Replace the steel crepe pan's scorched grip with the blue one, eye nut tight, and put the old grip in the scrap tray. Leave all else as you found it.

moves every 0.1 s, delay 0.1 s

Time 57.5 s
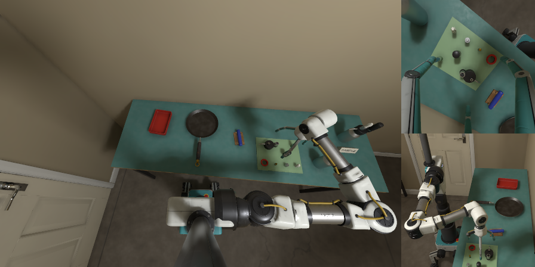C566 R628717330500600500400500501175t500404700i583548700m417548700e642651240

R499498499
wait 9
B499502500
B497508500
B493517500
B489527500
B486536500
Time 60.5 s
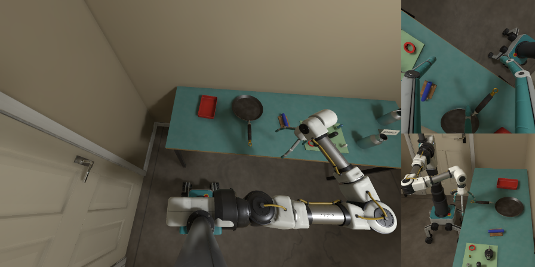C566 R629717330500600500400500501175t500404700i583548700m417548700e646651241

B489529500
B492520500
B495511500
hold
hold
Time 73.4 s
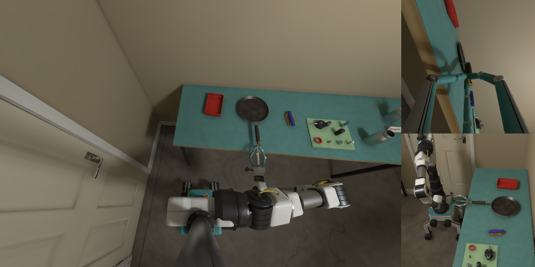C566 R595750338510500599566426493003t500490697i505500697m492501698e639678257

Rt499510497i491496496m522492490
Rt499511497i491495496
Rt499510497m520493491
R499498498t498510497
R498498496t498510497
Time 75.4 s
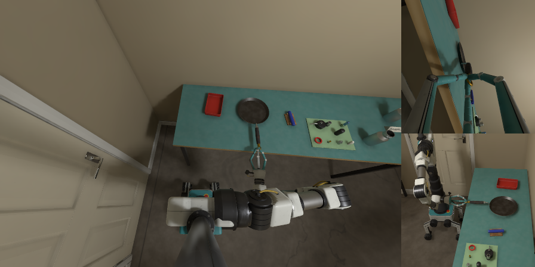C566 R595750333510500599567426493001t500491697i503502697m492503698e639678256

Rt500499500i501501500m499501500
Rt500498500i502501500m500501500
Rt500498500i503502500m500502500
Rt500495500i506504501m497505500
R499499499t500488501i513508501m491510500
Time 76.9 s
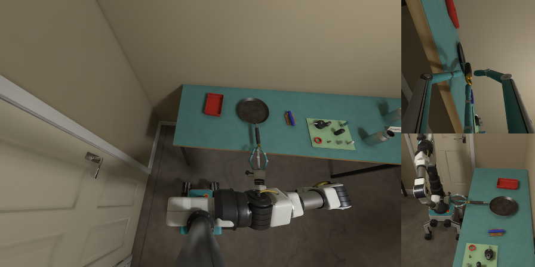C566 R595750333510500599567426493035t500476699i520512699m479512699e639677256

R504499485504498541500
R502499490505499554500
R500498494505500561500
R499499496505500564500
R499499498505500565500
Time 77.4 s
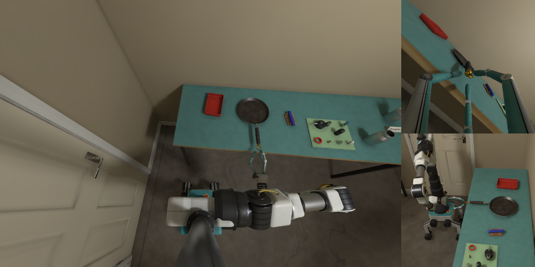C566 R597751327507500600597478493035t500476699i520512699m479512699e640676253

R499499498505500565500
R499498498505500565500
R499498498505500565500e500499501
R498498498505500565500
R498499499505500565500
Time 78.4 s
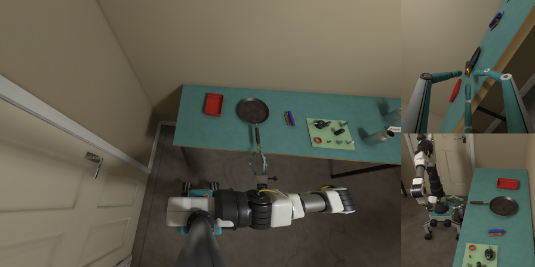C566 R596751326507500600486599501035t500476699i520512699m479512699e640676252

R499499499504500566500
R499499499505500566500
R499499500505500565500
R499499499505500565500
R499498499505500564500
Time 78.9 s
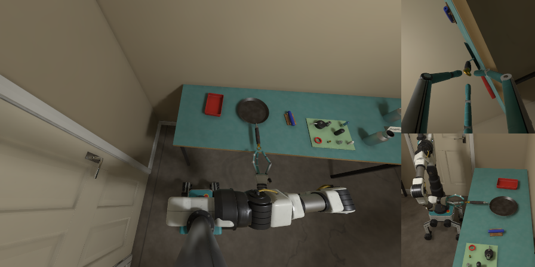C566 R596751326507500600410543507035t500476699i520512699m479512699e640676252

R499499499504500562500
R499499499504500553500
R499499500503500542500
R499499499502500526500
R499499499501500513500
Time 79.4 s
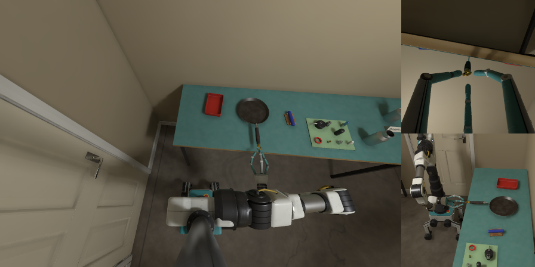C566 R596751326507500600406466507035t500476699i520512699m479512699e640676251

R499498499
hold
hold
R500498502501499512500e501496504
R501498505502499525500
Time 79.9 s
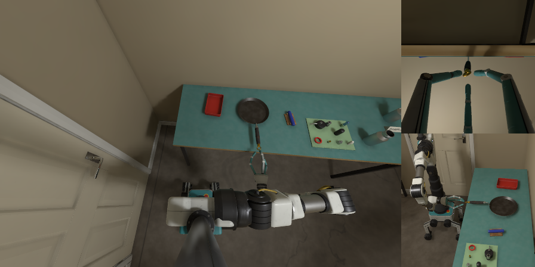C566 R596751326508500600414450507035t500476699i520512699m479512699e640676251

R502498508502499539500
R503499509503499546500
R502499512503499551500
R501499516503499553500
R500498520503499553500
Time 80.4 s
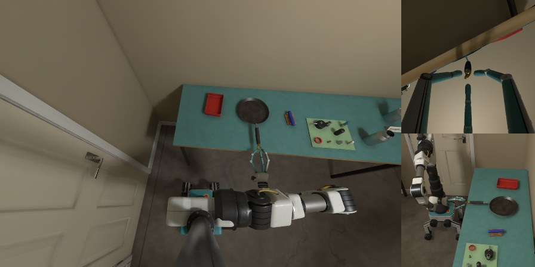C566 R597750330506500600451413503035t500476699i520512699m479512699e640675252

R500498521503500551500
R500498518502500544500
R500499515502500535500
R500499508501500521500
R499499504
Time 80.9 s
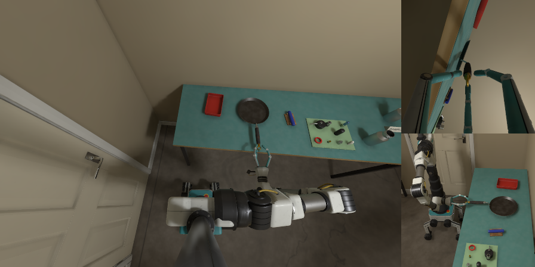C566 R598750338506500600519402499035t500476699i520512699m479512699e640675253

R499499500500500503500
hold
hold
R499499499500500499500t500502500i498499500m502499500
Rt500504500i496498500m504498500
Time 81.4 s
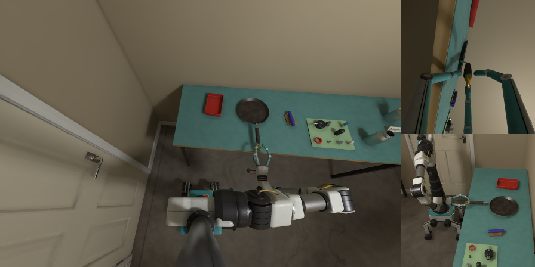C566 R598750339506500600528404499035t500476699i520512699m479512699e640675253

R499499499500500498500t500504500m504498500
Rt500504500i496497500m504498500
R499498499500500498500t500504500i496497500m504498500
Rt500504500i496497500m504498500
R499498499500500498500t500504500i496498500m504498500
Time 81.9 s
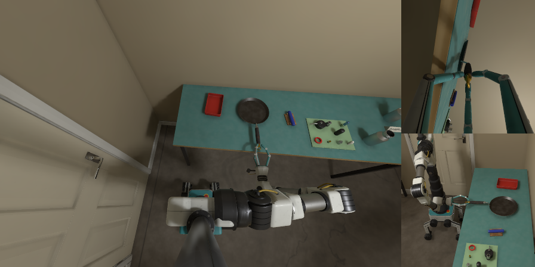C566 R598750339506500600527404499023t500482699i515508699m484509699e640675253

R499499499500500498500t500504500i496498500m504498500
R499499499500500494500t500504500i496498500m504498500
R499499499500500489500t500499500i499500500m504497500
R499499499499500480500t500504499i494497498m505497498
R499499499498500471500t500510496i487492494m513493494
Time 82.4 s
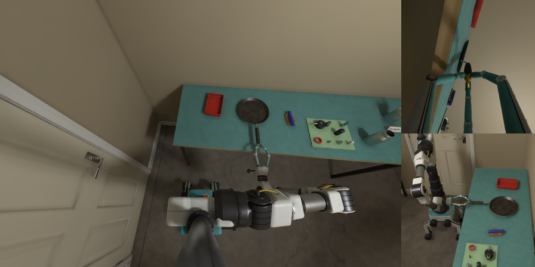C566 R598750339506500600520402499015t500485700i511507700m488507700e640675253

R499499499498500460500t500512495i485491493m515492493
R499499499497500451500t500511496i486490494e500499503
R499499499497500441500i487489494
R499499499496500434500t500512496i486487493m517492493
R500499498496500429500i485486493m518492493
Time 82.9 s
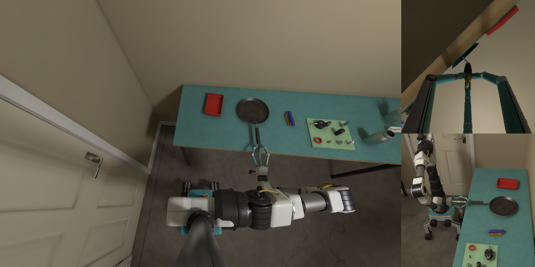C566 R598750339506500600461408502012t500487698i509508699m489505699e640675253

R500499498496500427500t500513496m519492493
R500499498496500426500i484486492m519492492
R499499498496500426500t500515495i483485491m521491491
R499499498497500427500i483484491e500499503
R499498498497500427500
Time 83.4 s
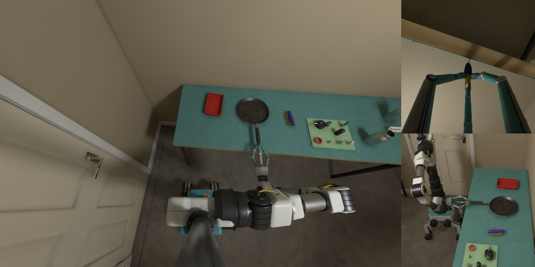C566 R598750338505500600401490505011t500487699i509507699m489506699e640675253

R499498499497500427500
R499498499496500426500
R499498499496500426500
R499498499496500426500
R499498499497500427500e500499503
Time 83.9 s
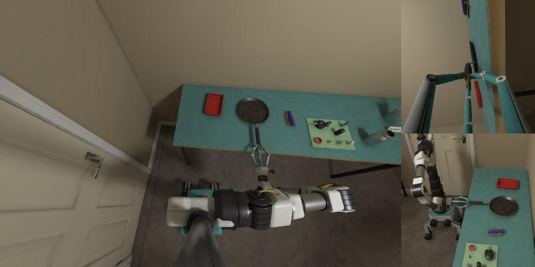C566 R598751338505500600436577503011t500487698i509507699m490506699e640674253

R499498499497500427500
R499498499497500427500
R499498498497500426500i483483491
R499498498496500426500
R499498498496500426500
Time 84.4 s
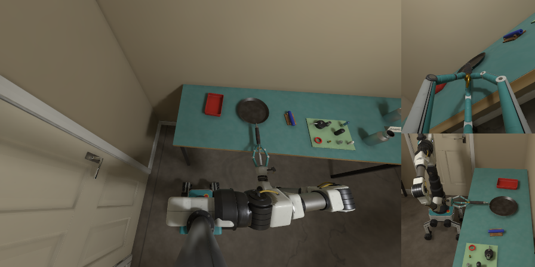C566 R598751338505500600548588497011t500487698i509507699m490506699e640675254

R499498498496500427500
R498498498497500427500e500499503
R498498499497500427500
R498498499496500427500
R499498498496500426500
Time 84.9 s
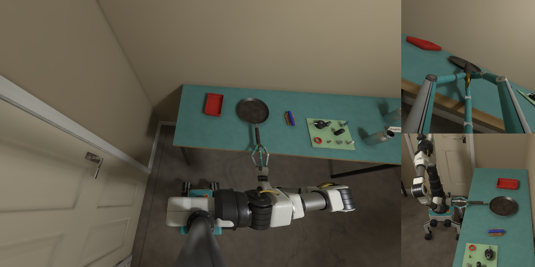C566 R598751338505500600599509495011t500487699i509507699m490506699e639675254

R499498498496500430500
R499499499498500450500
R499499499499500474500i484483491m520491492
hold
hold
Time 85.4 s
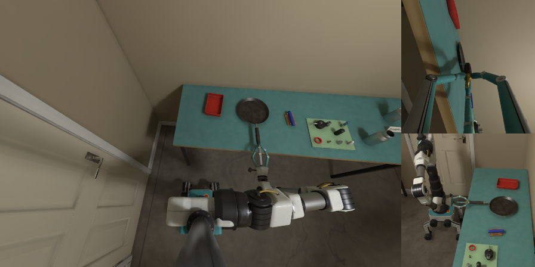C566 R598750338505500600563423496011t500487699i509507699m490506699e640675254

hold
hold
R499499499500500501500t500512496i486486493m515492494
R499498499500500502500t500505499i495495498m506497498
R499498499500500505500t500499500i501500500m499500500
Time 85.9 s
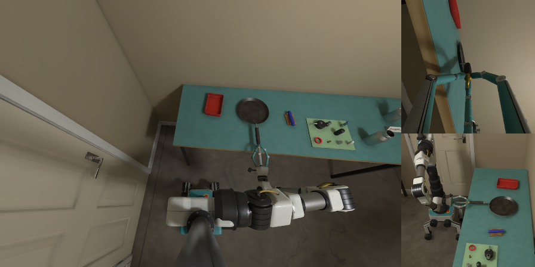C566 R598750338505500600563422496011t500487699i510506699m490506699e640675254

R499498499500500512500t500499500i501501500m499501500
R499499499502500530500t500499500i501501500m499501500
R499499499503500549500t500498500i502501500m499501500e500500502
R499499499504500562500t500497500i502501500m498501500
R499499500504500567500
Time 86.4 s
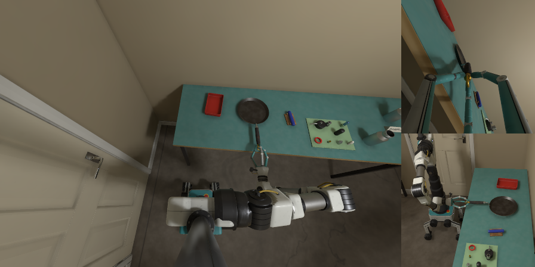C566 R598751338505500600583445496017t500484699i512508700m488508699e640675254

R499499499504500569500t500499500i503501500m497501500
R498499499504500570500i503501500
R498499499503500570500m498501500
R498499500503500569500t500499500e500499501
R499499499504500569500m499500500
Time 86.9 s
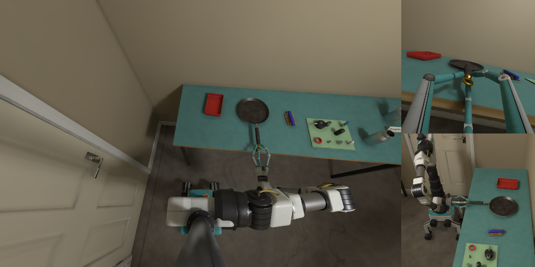C566 R598751338505500600594532495023t500482699i515509699m485509699e640675254

R499499499504500569500
R499499499504500569500
R499498499504500569500
R499498500504500569500
R499499500503500570500
